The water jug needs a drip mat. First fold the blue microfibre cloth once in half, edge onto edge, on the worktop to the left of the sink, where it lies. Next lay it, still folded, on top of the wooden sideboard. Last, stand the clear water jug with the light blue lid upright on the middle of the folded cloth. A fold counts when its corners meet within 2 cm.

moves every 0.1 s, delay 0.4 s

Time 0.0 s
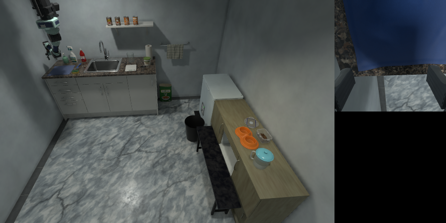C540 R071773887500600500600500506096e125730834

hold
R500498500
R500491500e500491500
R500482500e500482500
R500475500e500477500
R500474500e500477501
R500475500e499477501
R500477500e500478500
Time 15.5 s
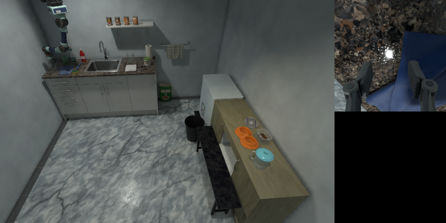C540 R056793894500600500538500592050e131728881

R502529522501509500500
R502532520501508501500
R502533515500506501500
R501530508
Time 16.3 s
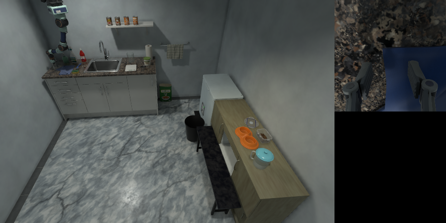C540 R058814905500600499551501586050e125725886

hold
R501503499500500500500
hold
hold
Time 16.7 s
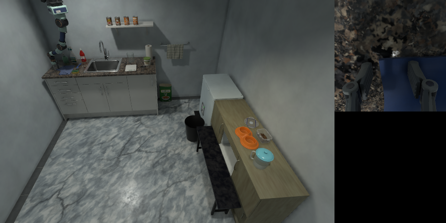C540 R058818906500600500551500586050e122724887

R503502503499500501460
R506502508499500501460
R508502511499500500460
R507502510499500500490
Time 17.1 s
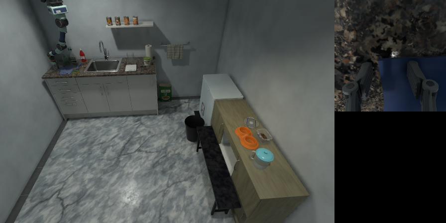C540 R058818906501600501551499586050e122724887

R505503505499500500490
R504503502500500500490
R502502500500500500490
R501503499500500500490
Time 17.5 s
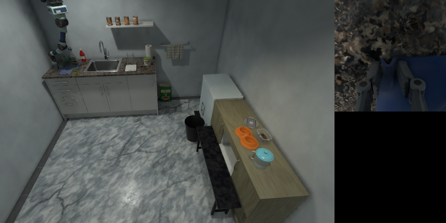C540 R060818909500600500552500586024e124724888

R502503499499500500491
R502502499499500500491
R501503499499500500494
R502504500500500500495
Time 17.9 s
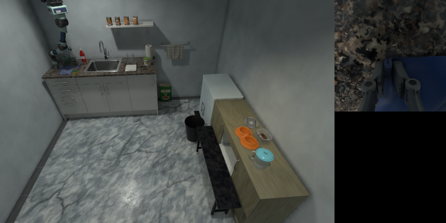C540 R060818910500600501551499586016e124724888

R502503499500501500495
hold
hold
R507496503499504500500
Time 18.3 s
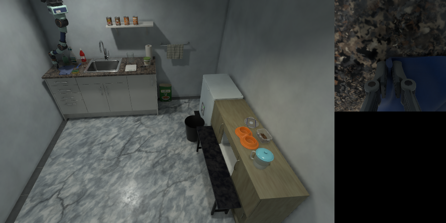C540 R060818910500600500551500586006e124724888

R513488506499509500500
R517480509500514500490
R518476511500516500500
R523476514500518499500
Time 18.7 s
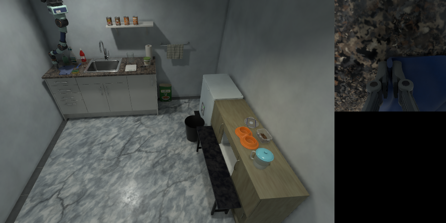C540 R061817910500600500554500584005e126725888

R526479516500519499500
R529481517500520499500
R531485518500519500500
R531490519500519500500
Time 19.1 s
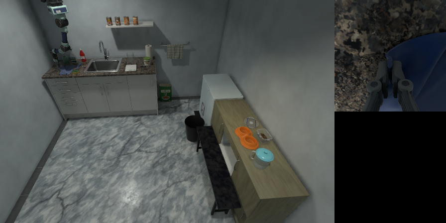C540 R070807916500600500572500569004e136729886

R531496518500519499500
R530502519500520499500
R530508518500519499500
R528513516501518499500
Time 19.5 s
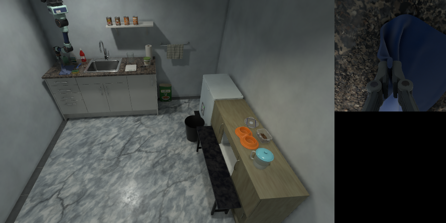C540 R082802923499600500588501548004e146731884

R526515515501516500500
R521513512501513500500
R516510509500511500500
R508505505
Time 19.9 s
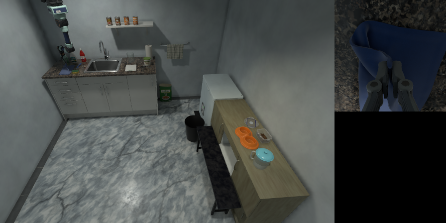C540 R093805929500600500597500526004e151731882

R503502502
hold
hold
R500500500500501500500
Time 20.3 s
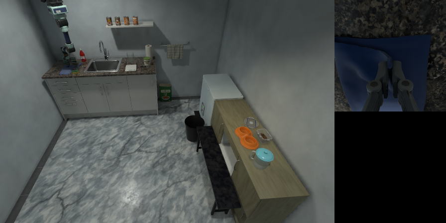C540 R100809933500600499599500511004e153732882

R502502502
R507506506
R511510510
R513512512
R512511512
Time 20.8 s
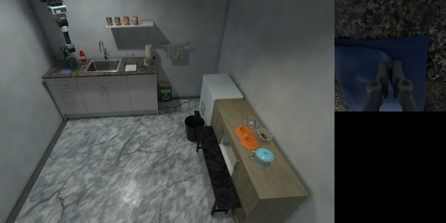C540 R100809933500600500599500510004e153732882

R510509510
R507506506
R504503503
hold
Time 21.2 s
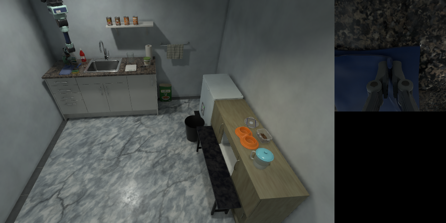C540 R105814938500600499599501510004e153732883

R500500500
hold
hold
hold
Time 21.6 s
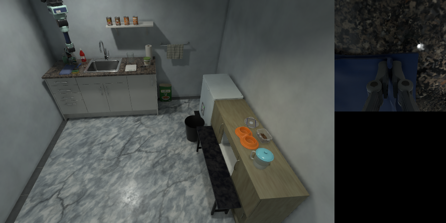C540 R107815939500600500599500511004e153731884

R500500500500500500540
R500500500500500500540
R500499500500500500540
R500497500500500500540
R500494500500500500537
R500486500
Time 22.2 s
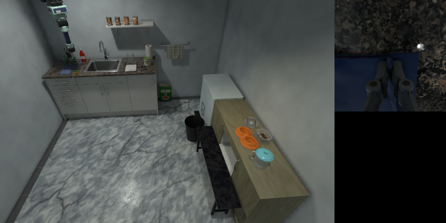C540 R107815939500600500599500511012e153731884

R500478499
R501474494500497500500
R503474488500493500500
R506482479500487499500
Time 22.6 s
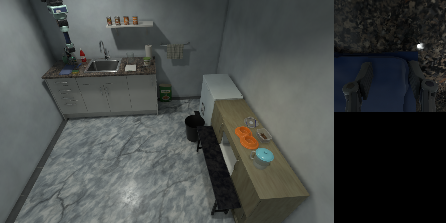C540 R107811939500600500599500511060e153732883

R507489472500482499500
R508494468500480500500
R509495467499479500500
R509495468499480500500
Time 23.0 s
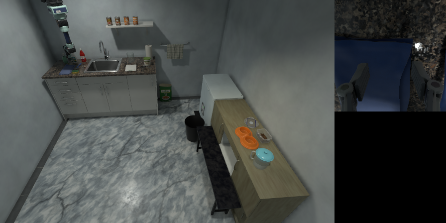C540 R108802933500600501597500523060e158732877

R508495468500480500500
R508495467500480500500
R508496467499479500500
R508496469499480500500
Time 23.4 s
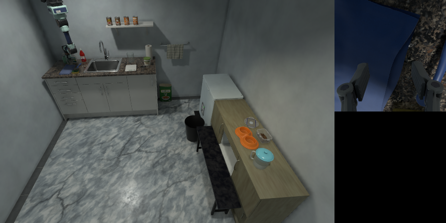C540 R111800921500600500588500547060e166731869

R509495469499481500500
R509495467499480500500
R509495467499480500500
R508495468500480500500
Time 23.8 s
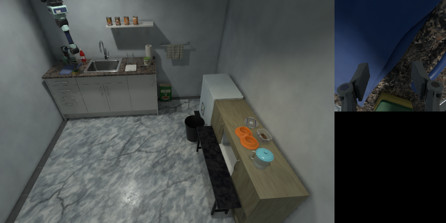C540 R114798908500600500571500570060e176729864

R508495468500480500500
R508496468499480500500
R508495468499480500500
R508495468499480500500
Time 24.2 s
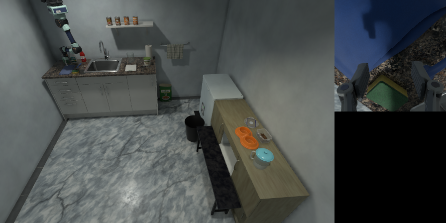C540 R118796895500600501548499588060e187726864

R508495468499480500500
R508496469498481500500
R507496470498482500500
R506496474499484500500
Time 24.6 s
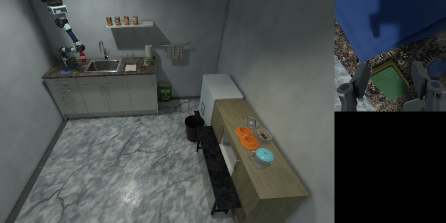C540 R121793881500600501521499598060e196724872

R505497479499487500500
R503499488499493500500
hold
hold
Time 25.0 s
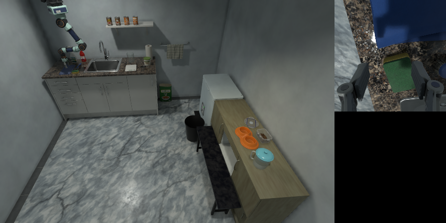C540 R124792869500600501496499600060e198722885

hold
R489508501500500500500
R478517502502500500500
R466524503503500501500
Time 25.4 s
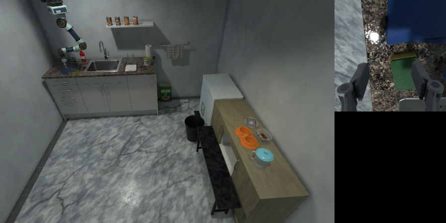C540 R125791867500600501489499599060e197722888

R464528505504500501500
R463532505504500501500
R468535504
R479534502502500501500
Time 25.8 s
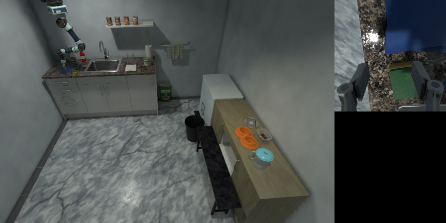C540 R115799868500600503489497599060e190726885

R491531501
R499525500
R500517500
R501509500
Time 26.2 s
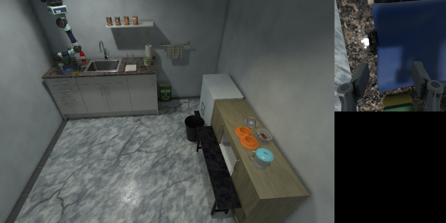C540 R104811869500600506489494599060e176730880

hold
hold
R500503507500500500460
R499502513500500500460
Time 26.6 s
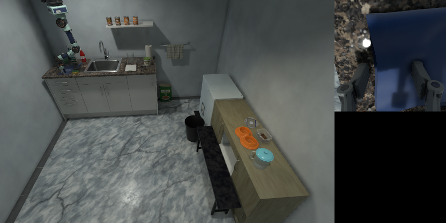C540 R104819869499600507489493599060e173731880

R498502518500500500460
R499502518500500500490
R499503512501500500490
R500503505501500500490
